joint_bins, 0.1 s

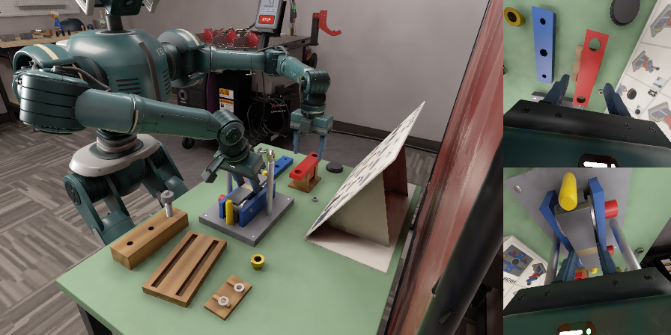R joints 101 25 -114 97 -70 47 -27, 455 2 88, 0 42 -91, -100 0 0, 38. L joints 86 42 -86 87 -93 91 -45, 521 227 108, 1 0 -100, 100 0 1, 64. Torso joints 354. Base. Camera 827 -572 522, -47 74 -49, 84 54 1

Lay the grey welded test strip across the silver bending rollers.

128 128 128 128 128 128 128 120 128 128 128 128 128 128 128 149 128 128 128 128
